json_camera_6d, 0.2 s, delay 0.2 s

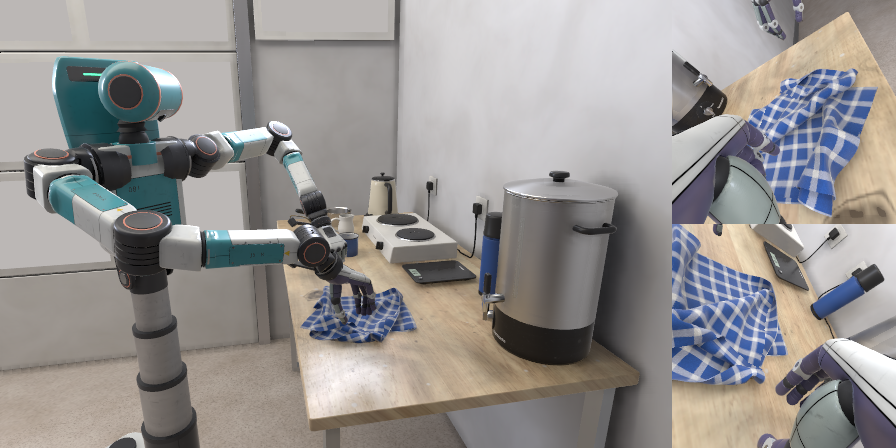R 39 210 1004, 16 98 15, 71 -22 68, 40, tips 15 20 122, 21 75 123, 4 75 123, -12 76 120, -27 77 107. L -20 144 1336, 1 96 27, -60 -20 78, 62, tips 15 8 123, 15 -102 119, 6 -36 87, -9 -32 80, -18 -32 71. Camera 1478, -2 -96 -28
{"right": {"position": [0.039, 0.210, 1.004], "rotation": [-0.692, -0.002, 0.722, 0.705, -0.216, 0.675], "gripper": 0.040, "thumb": [0.015, 0.020, 0.122], "index": [0.021, 0.075, 0.123], "middle": [0.004, 0.075, 0.123], "ring": [-0.012, 0.076, 0.120], "little": [-0.027, 0.077, 0.107]}, "left": {"position": [-0.020, 0.144, 1.336], "rotation": [-0.802, 0.169, -0.573, -0.597, -0.205, 0.776], "gripper": 0.062, "thumb": [0.015, 0.008, 0.123], "index": [0.015, -0.102, 0.119], "middle": [0.006, -0.036, 0.087], "ring": [-0.009, -0.032, 0.080], "little": [-0.018, -0.032, 0.071]}}

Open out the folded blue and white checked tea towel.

{"right": {"position": [0.058, 0.222, 1.031], "rotation": [-0.729, 0.132, 0.672, 0.608, -0.326, 0.724], "gripper": 0.039, "thumb": [0.015, 0.021, 0.122], "index": [0.021, 0.075, 0.123], "middle": [0.004, 0.074, 0.123], "ring": [-0.012, 0.076, 0.120], "little": [-0.027, 0.077, 0.107]}, "left": {"position": [-0.018, 0.153, 1.345], "rotation": [-0.635, 0.111, -0.764, -0.772, -0.130, 0.622], "gripper": 0.040, "thumb": [0.015, -0.008, 0.122], "index": [0.015, -0.088, 0.122], "middle": [0.006, -0.036, 0.087], "ring": [-0.009, -0.031, 0.079], "little": [-0.018, -0.033, 0.071]}}
